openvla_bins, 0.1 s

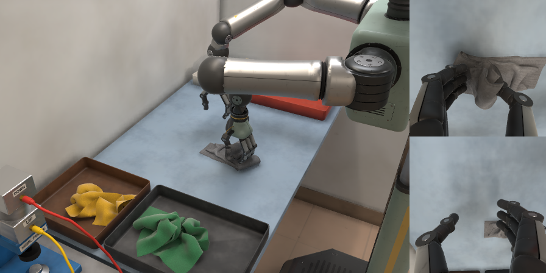R 46 -105 1627, 0 82 57, 88 27 -39, 73, tips 0 -46 145, 23 44 146, 0 44 146, -23 44 147. L 115 60 1505, 0 83 56, -78 -35 51, 41, tips 0 30 145, 23 -28 146, 0 -28 146, -23 -28 146. Base. Camera 933, 0 -83 -56

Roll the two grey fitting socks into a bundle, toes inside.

128 128 128 128 128 128 147 128 128 128 128 128 128 128 128 128 128 128 128 131 127 124 128 128 128 84 128 128 128 128 128 128 128 128 128 128 128 128 128 128 128
